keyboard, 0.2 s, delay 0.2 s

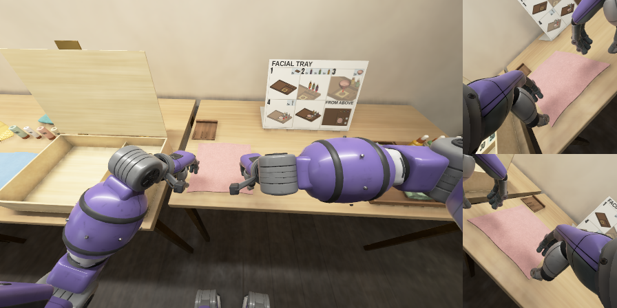R 51 439 253, 0 100 0, -19 0 98, 38, tips 15 20 124, 21 74 125, 4 73 125, -13 74 122. L -135 440 263, 0 100 0, -30 0 -95, 38, tips 15 -20 124, 21 -73 125, 4 -74 125, -12 -74 122. Base. Head 3 51. Camera 520, 0 77 63, 100 0 0

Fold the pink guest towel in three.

R> d1 f14 L> d2 f13 s1 q1
